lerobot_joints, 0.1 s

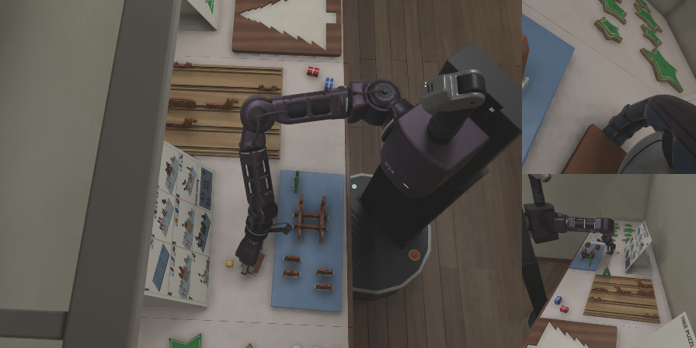R joints 91 36 -128 99 39 -29 70, 527 -94 14, 0 0 -100, 87 49 0, 55, tips 12 7 105, 20 74 105, 5 74 105, -8 34 54, -18 33 48. Torso joints 651. Base. Camera 702 163 1485, -23 -29 -93, -80 60 0
{"j1.pos": 91.4, "j2.pos": 36.3, "j3.pos": -127.9, "j4.pos": 99.3, "j5.pos": 39.4, "j6.pos": -29.2, "j7.pos": 70.2, "grip.pos": 68, "thumb_x.pos": 12.5, "thumb_y.pos": 6.8, "thumb_z.pos": 104.8, "index_x.pos": 19.9, "index_y.pos": 73.7, "index_z.pos": 105.2, "middle_x.pos": 5.3, "middle_y.pos": 74.4, "middle_z.pos": 105.2, "ring_x.pos": -8.4, "ring_y.pos": 33.6, "ring_z.pos": 53.8, "little_x.pos": -18.0, "little_y.pos": 32.8, "little_z.pos": 48.3, "t1.pos": 651.2, "forward.pos": 0.0, "left.pos": 0.0, "turn_left.pos": 0.0}

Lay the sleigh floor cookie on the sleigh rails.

{"j1.pos": 93.7, "j2.pos": 37.8, "j3.pos": -126.5, "j4.pos": 101.7, "j5.pos": 43.9, "j6.pos": -31.0, "j7.pos": 66.3, "grip.pos": 49, "thumb_x.pos": 13.5, "thumb_y.pos": 21.8, "thumb_z.pos": 103.8, "index_x.pos": 19.1, "index_y.pos": 64.1, "index_z.pos": 105.2, "middle_x.pos": 5.3, "middle_y.pos": 68.3, "middle_z.pos": 105.0, "ring_x.pos": -8.4, "ring_y.pos": 33.6, "ring_z.pos": 51.6, "little_x.pos": -17.0, "little_y.pos": 33.8, "little_z.pos": 46.3, "t1.pos": 651.4, "forward.pos": 0.0, "left.pos": 0.0, "turn_left.pos": 0.0}
